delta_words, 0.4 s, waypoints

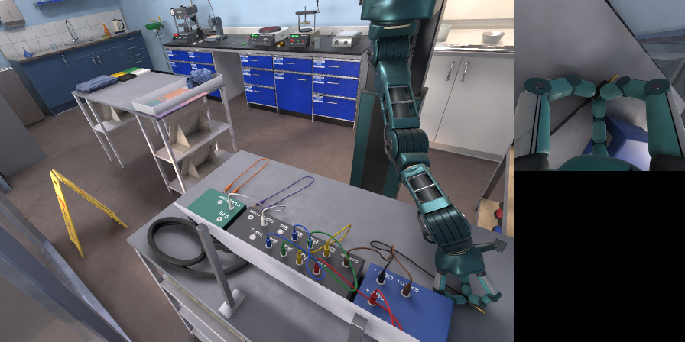R 419 669 298, 23 86 -46, -51 -30 -80, 10, tips 0 -14 136, 9 5 134, -13 8 136. Base. Camera 1503, -7 60 79, 99 12 0

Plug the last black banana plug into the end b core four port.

R up 14 away 1 tipaway 0 close 1t500502498i502501501m502499499 B500500500
